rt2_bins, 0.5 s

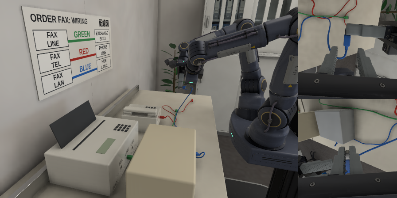R 459 88 226, -1 71 -71, 1 -71 -71, 7. L 419 124 254, 15 -70 -70, 1 -71 71, 35. Base. Camera 373 1021 492, 24 -91 -34, -97 -26 2

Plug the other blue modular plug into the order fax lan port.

0 128 128 128 128 128 128 255 129 124 125 128 128 128 181 128 128 128
